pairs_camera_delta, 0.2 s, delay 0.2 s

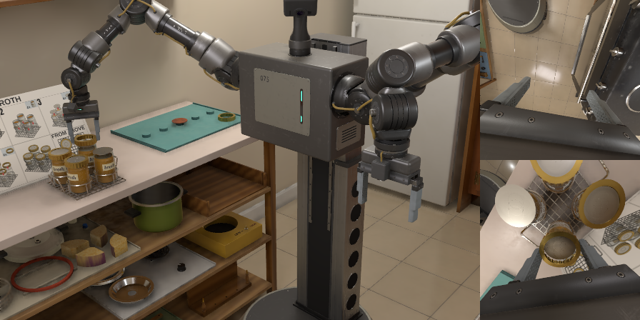R -516 -74 1922, 4 92 39, -98 12 -18, 72. L 307 96 1204, 4 92 39, 70 26 -66, 110. Base. Camera 801, -4 -92 -39

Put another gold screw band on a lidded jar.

R: position x=+1 y=+11 z=+4 grip=-13 | L: position x=+0 y=+0 z=+0 | base forward=+0 left=+0 turn_left=+0.0
